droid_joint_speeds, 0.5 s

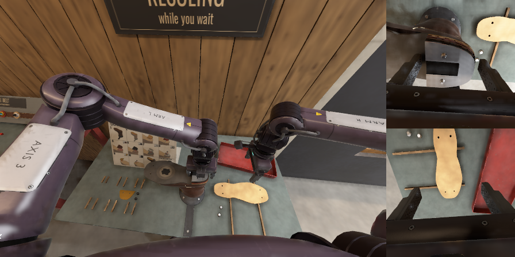R joints 110 67 -118 128 -78 0 68, 366 -269 284, 0 0 -100, 99 -17 0, 95. L joints 102 0 -113 101 -66 7 0, 367 -57 245, 0 0 -100, -18 -98 0, 90. Torso joints 851. Base. Camera 135 -9 801, 68 -5 -74, -7 -100 0

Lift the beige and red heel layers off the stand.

[0.00, 0.00, 0.00, 0.00, 0.00, 0.00, 0.00, 0.13, 0.00, 0.00, 0.00, 0.00, 0.00, 0.01, 0.00, 0.71, 0.000, 0.000, 0.000, 0.000]
